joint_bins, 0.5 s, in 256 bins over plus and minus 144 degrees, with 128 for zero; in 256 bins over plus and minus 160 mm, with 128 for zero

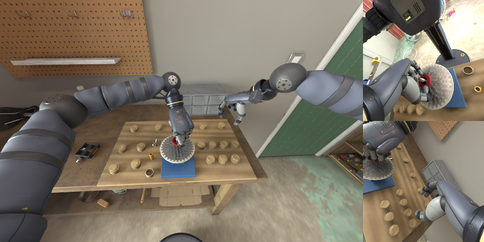R joints 109 58 -95 111 93 -60 16, 521 -179 226, 0 0 -100, 76 65 0, 47, tips 15 15 124, 24 78 125, 7 78 125, -10 41 66, -21 39 59. L joints 94 20 -89 83 131 -95 -92, 442 28 169, 0 0 -100, 92 39 0, 21, tips 17 -22 107, 17 -70 108, 6 -45 63, -10 -43 56, -22 -42 51. Torso joints 704. Base. Camera 134 2 544, 75 3 -66, 3 -100 0

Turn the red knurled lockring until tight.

128 128 128 128 128 128 128 125 128 128 128 128 128 128 128 128 128 128 128 128 128 128 128 128 125 128 126 127 123 120 14 128 128 128 128 128 128 128 128 128 128 128 128 128 128 128 129 128 128 128
